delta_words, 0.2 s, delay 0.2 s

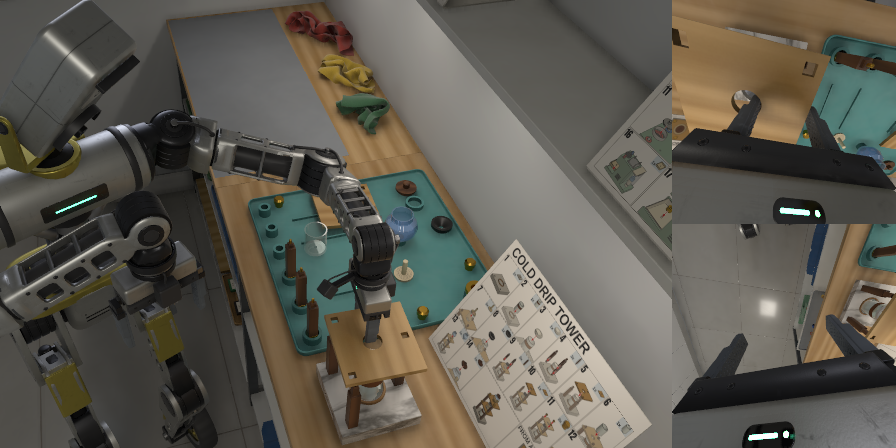R -230 844 658, 0 100 0, 77 0 63, 110. L 93 1016 797, 0 100 0, -24 0 97, 62. Base. Camera 1205, 3 69 72, 100 -4 0

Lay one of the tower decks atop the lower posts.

R right 0 L down 7 ccw 4 close 19 B500500500
